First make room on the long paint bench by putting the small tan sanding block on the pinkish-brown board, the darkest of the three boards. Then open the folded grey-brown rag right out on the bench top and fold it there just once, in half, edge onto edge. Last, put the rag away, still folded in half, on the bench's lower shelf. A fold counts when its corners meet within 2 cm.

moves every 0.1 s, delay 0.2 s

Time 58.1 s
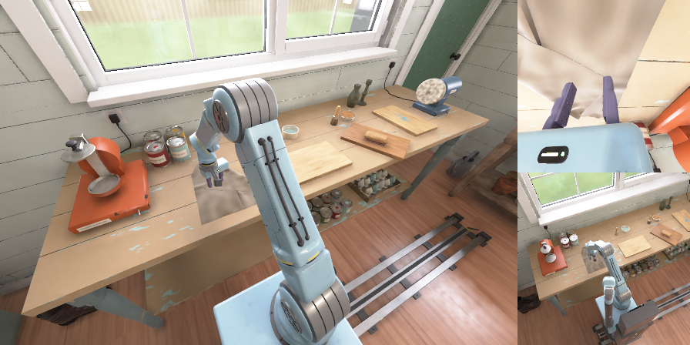C545 R450645379494600496428493431042e494542333

R479501499502497498500
R491500500
hold
R500500500500500500500
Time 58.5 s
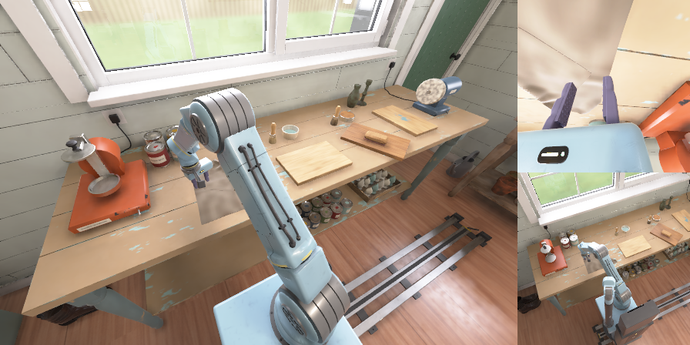C545 R438645378499600499431499427042e484546331

hold
R499501501
R499507505500503500500
R498513509499506500500
R498518513499508501500
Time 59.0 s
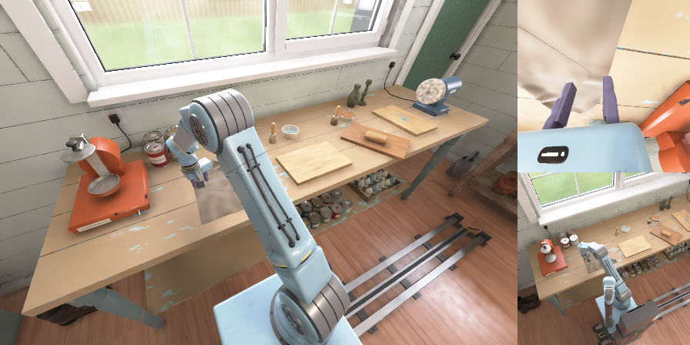C545 R438645379499600499431499428042e483546331

R498519514499509501500
R499518510500507501500
R499515506500504501500
R500513502
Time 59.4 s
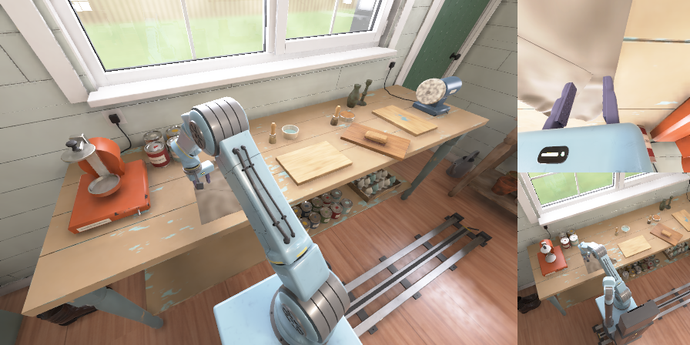C545 R437654384498600498422497437042e480553337

R500511501500501500500
hold
R500502500
hold
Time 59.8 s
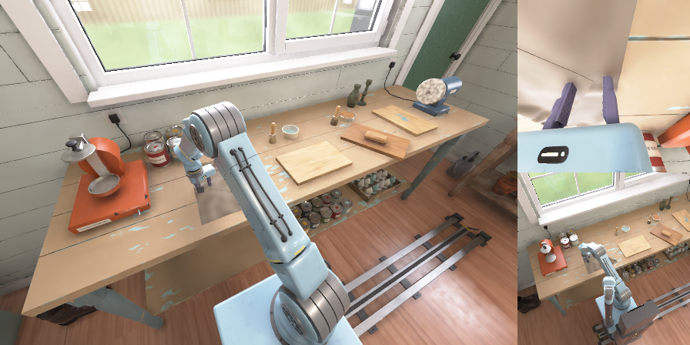C545 R437658385498600498421497439042e479556339

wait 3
R500501500
R500502500
R500502500
R500502500
hold
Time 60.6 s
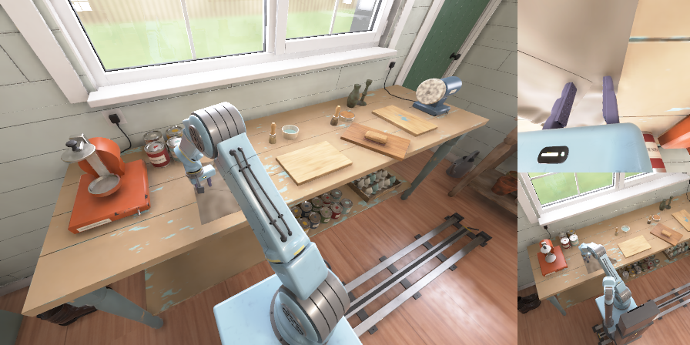C545 R437659385498600498421497439042e479556339

hold
hold
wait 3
R506501504
R512501509500500500485
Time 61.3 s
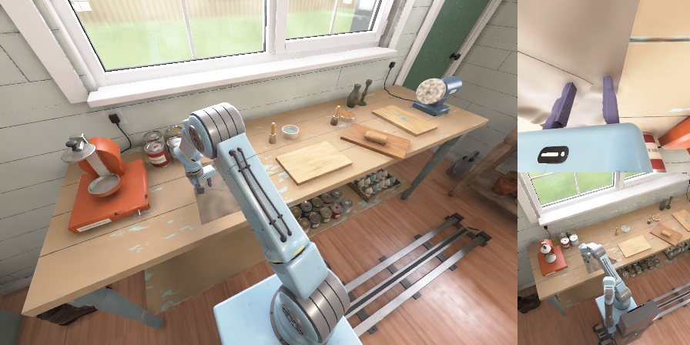C545 R437659385498600498421497439042e479556339

R516501512
R514501511
R509501507
hold
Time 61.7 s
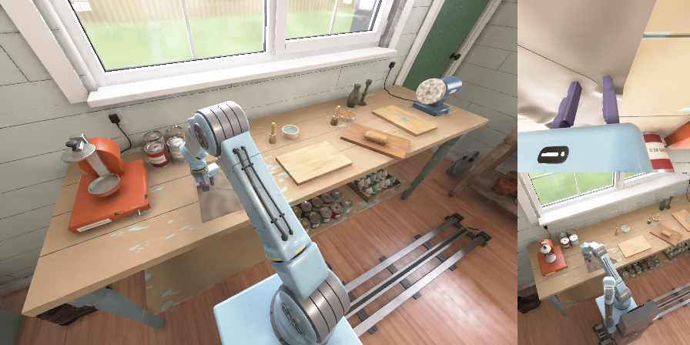C545 R442659389498600499421498439029e481556341

hold
R500501500499500500485
hold
hold
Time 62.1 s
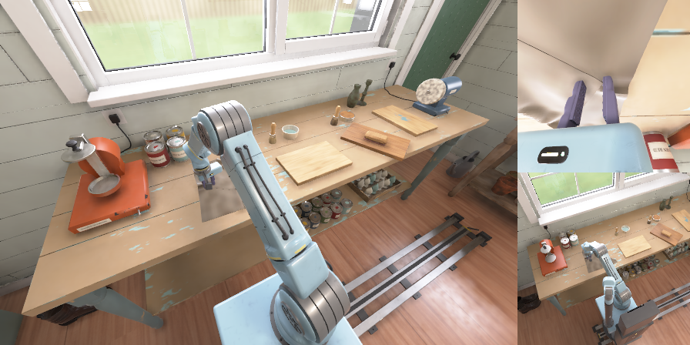C545 R443659390498600498421498439026e482556342

hold
R499500500500500501488
hold
R500499500
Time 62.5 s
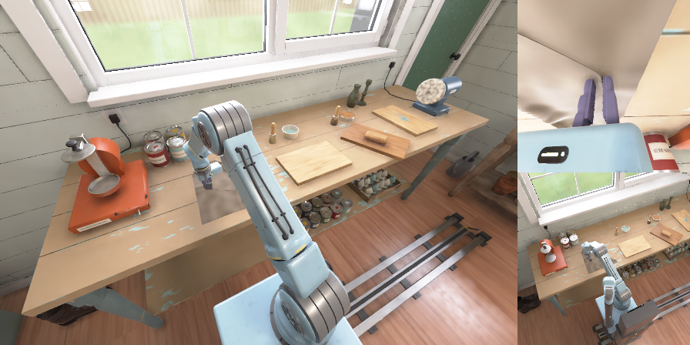C545 R443659390498600498421497439006e483556342

hold
hold
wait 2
R505488505501499499500
R510476511501497499500
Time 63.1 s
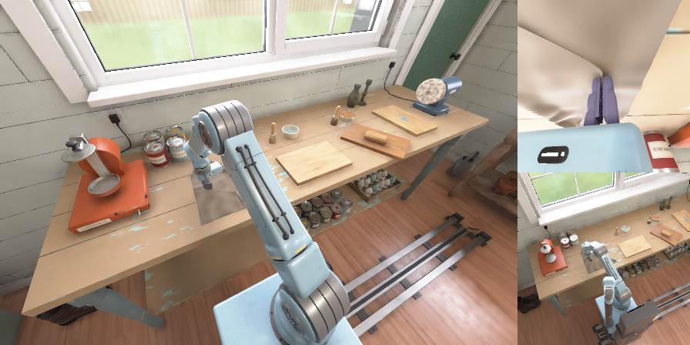C545 R443659390497600498421497439002e483556342

R515466517501496499500
R517463522501495499500
R519462525501493499500
R520464528501492500500
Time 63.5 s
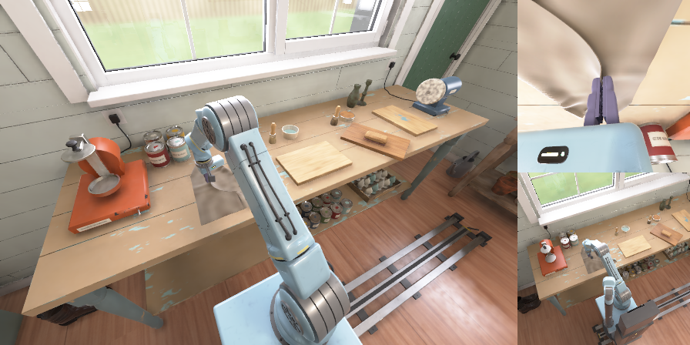C545 R447650394499600499423498436002e486552341

R522468531501492500500
R525472534501491500500
R526481536501490500500
R528489538501489501500
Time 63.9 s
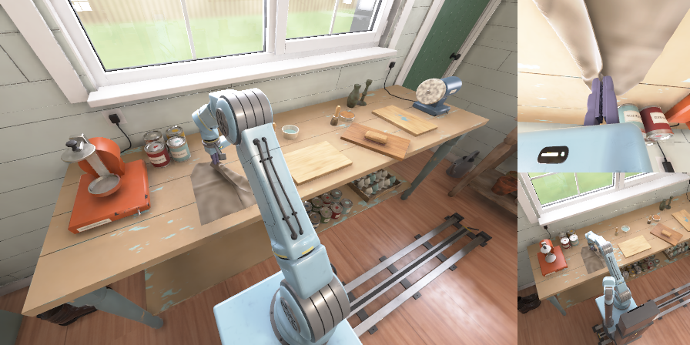C545 R456634406499600501431500428002e494550342

R529498540501489501500
R529504540501489500500
R527514538501489500500
R526521536501490500500
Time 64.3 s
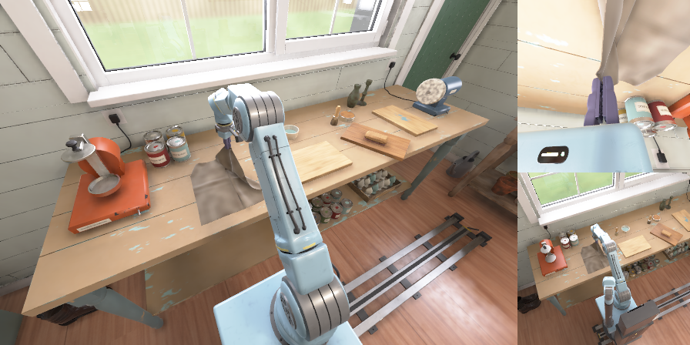C545 R468629423499600502443501418002e501555351

R525528534501491500500
R522532530501492501500
R518531524501493501500
R514528519501495500500
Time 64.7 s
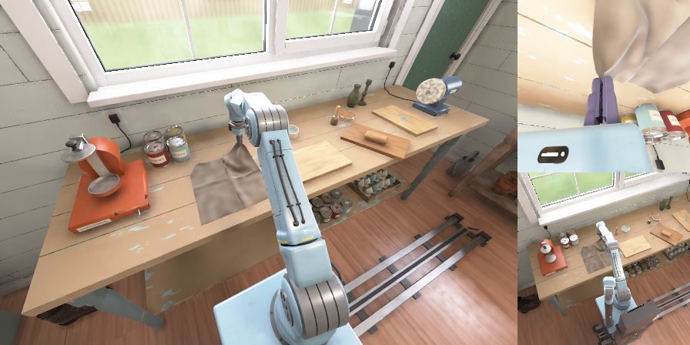C545 R481639440498600503458502409002e507572364

R509525514501496500500
R508524512501497500500
R507520509501498500500
R505516507501498500500
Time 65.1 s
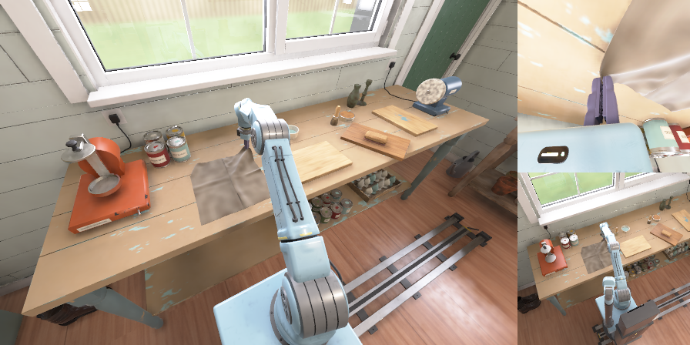C545 R486649447498600503464502407002e509581369

R503509504
hold
hold
hold
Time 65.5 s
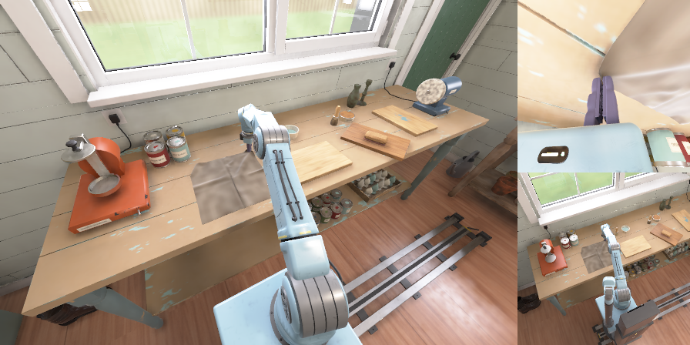C545 R488656450498600504467503406002e510587371

R500499501500500500516
R501497502500500500525
R502494504
R502490506500500500531
R501482505
